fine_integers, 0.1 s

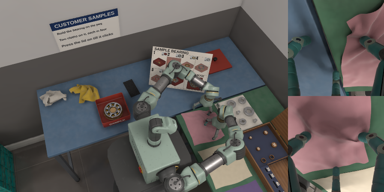R 506 71 21, -9 0 -100, 49 -87 -5, 107, tips 0 -63 147, 51 28 147, -54 32 147. L 522 251 20, -1 9 -100, 25 -96 -9, 109, tips 0 61 147, 54 -32 147, -55 -31 147. Base. Camera -200 -418 1560, 20 50 -84, 93 -37 1
50580,7058,2112,-30126,-7876,1399,10666,0,-6324,14714,5096,2799,14689,-5409,3154,14676,52191,25122,2033,-30291,-3879,2,10876,0,6120,14733,5447,-3176,14696,-5450,-3138,14692,0,0,0

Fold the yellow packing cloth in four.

51181,6755,1879,-30115,-7846,1539,11017,0,-6333,14709,5496,3099,14689,-5437,3183,14672,51060,24141,1680,-30219,-3749,156,11078,0,6375,14741,5486,-3186,14691,-5479,-3168,14687,0,-1,-5
